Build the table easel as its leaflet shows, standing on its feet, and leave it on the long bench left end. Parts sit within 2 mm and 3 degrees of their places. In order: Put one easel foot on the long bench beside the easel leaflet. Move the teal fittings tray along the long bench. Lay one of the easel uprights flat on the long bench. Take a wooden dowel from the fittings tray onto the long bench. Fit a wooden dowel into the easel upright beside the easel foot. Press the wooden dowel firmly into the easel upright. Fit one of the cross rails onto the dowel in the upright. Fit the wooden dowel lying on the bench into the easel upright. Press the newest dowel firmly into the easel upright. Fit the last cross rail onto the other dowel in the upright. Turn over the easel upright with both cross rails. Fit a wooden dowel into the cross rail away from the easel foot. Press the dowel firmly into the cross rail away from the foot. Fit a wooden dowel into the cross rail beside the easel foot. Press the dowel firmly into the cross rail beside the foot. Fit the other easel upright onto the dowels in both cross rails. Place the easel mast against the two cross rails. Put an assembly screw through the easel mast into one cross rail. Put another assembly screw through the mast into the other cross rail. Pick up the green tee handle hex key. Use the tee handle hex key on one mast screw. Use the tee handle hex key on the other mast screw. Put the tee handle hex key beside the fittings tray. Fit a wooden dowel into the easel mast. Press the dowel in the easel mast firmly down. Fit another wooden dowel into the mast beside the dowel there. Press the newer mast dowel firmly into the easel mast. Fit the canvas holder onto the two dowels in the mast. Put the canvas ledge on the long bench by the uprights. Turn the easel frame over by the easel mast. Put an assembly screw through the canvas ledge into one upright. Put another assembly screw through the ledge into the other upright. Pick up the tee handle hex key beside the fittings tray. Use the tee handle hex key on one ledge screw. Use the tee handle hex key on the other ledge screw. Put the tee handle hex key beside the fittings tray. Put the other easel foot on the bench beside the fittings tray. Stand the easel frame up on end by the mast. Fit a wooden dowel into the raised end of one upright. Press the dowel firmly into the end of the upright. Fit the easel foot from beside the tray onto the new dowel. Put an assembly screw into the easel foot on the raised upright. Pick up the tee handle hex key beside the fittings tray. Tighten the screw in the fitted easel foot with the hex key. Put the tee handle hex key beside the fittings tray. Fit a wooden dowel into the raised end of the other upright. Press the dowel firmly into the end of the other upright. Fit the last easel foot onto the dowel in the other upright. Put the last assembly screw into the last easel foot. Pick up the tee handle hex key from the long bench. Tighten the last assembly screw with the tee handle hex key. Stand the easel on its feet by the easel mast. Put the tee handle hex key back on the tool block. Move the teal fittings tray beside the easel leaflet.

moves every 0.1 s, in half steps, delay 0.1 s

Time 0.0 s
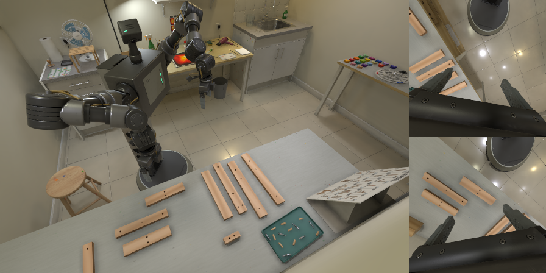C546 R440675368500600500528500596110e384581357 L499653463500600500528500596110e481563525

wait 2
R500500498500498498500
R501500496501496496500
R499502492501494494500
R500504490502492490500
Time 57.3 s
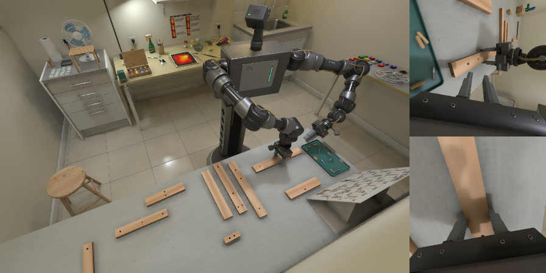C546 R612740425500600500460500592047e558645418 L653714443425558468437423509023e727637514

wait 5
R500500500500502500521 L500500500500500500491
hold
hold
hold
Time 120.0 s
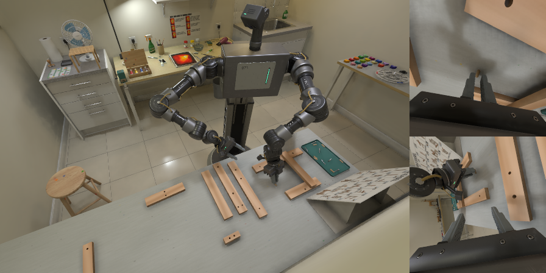C546 R548711415581558490442577473060e438644443 L596737384521593469584500555014e627635421

hold
hold
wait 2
L502500500
hold
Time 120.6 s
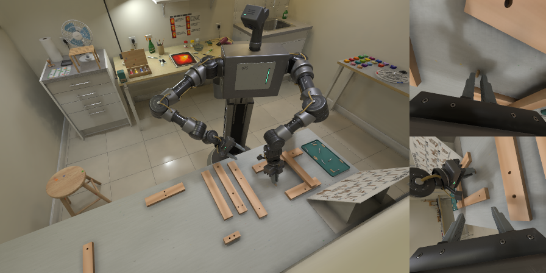C546 R548711415581558490442577473060e438645443 L596737384521593468584500555014e627635421

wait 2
L500506498
L500510498
L500516500
L500516500
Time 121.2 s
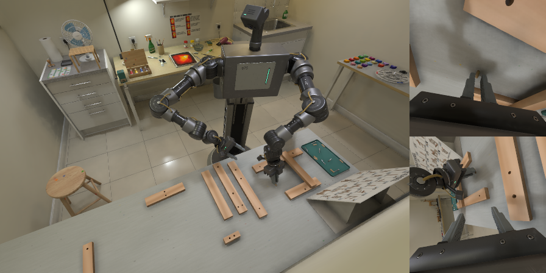C546 R548711415581558490442577473060e438645443 L596738384521593468584500555014e627636421

L500516498
L502510498
L502506500
hold
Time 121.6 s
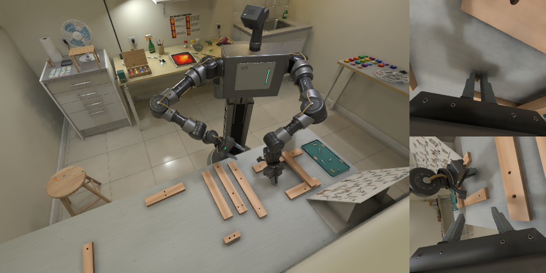C546 R548711415581558490442577473060e438645443 L596741383521593468584500555014e627638422

hold
L500500500500500500486
hold
hold
hold
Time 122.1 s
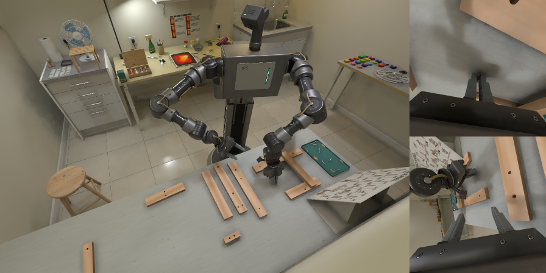C546 R548711415581558490442577473060e438645443 L596741383521593468584500555006e626638422

L500498500
L500488502
L500476502
L499462504503498505500
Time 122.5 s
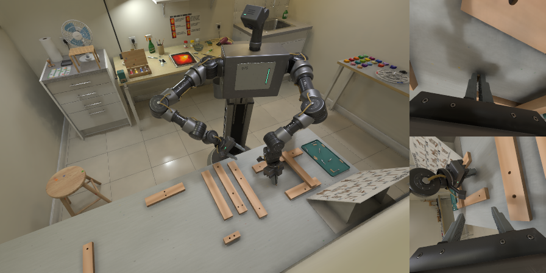C546 R548711415581558490442577473060e438645443 L596739384521593468584500555006e627638422

L496456509506494511500
L493466517512486524500
L487484526520480536500
L484492532525476543500
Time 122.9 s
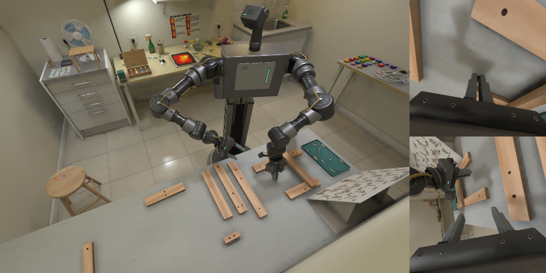C546 R548711415581558490442577473060e438645443 L594732387509597476578508562006e636632421

L482494533526474547500
L480494535524474549500
L478494535524474549500
L478492535526472549500
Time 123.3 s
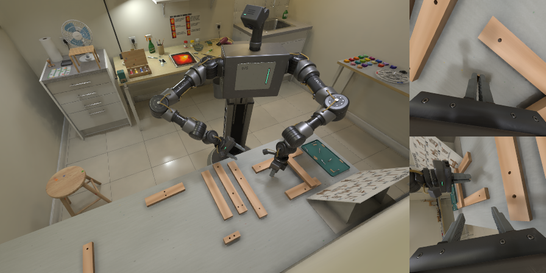C546 R548711415581558490442577473060e438645443 L590731393480598492561519577006e654636423

L480492533526474549500
L482492531526474549500
L482490531524474549500
L482490531525472551500
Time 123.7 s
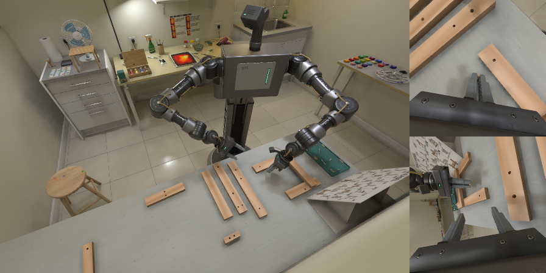C546 R548711415581558490442577473060e438645443 L586729400450587501539521589006e670646430

L482490531526472549500
L483488529526472549500
L483486527524474549500
L485486526524474549500
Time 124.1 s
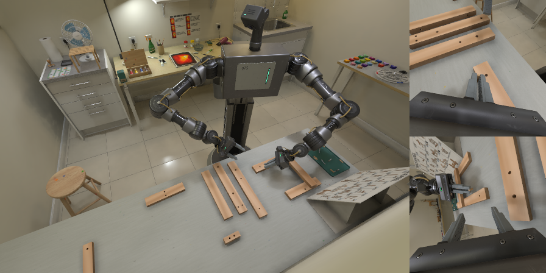C546 R548711415581558490442577473060e438645443 L583726405424565502516514598006e682658440

L485488526522474547500
L490496523519478540500
L493508517515482531500
L494522509511488520500
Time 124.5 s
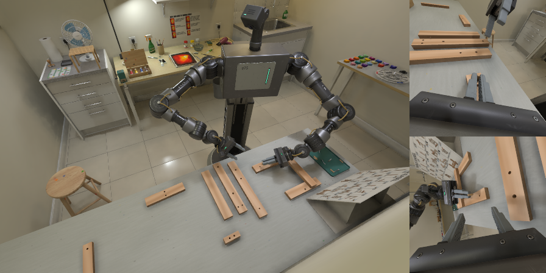C546 R548711415581558490442577473060e438645443 L581725409410544498499504600006e687668449

L497532506506494511500
L498528502
L500522500
hold
